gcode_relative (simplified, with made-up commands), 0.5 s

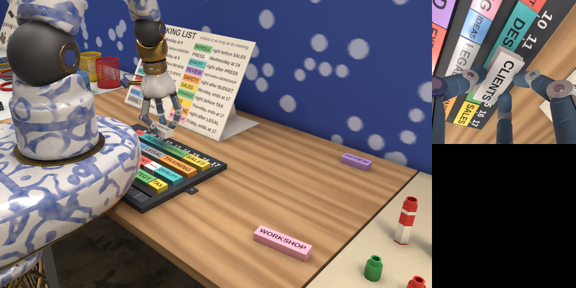R 394 110 84, 11 1 -99, 99 -1 11, 31, tips 0 -31 147, 16 11 147, -17 11 148. Base. Camera -236 -669 514, 66 61 -44, 69 -73 1

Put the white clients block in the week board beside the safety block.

G91 G1 X0.0 Y0.0 Z0.0 A0.0 B0.0 C0.0 S16.0
M100 (base) -49.4 -5.1 0.0
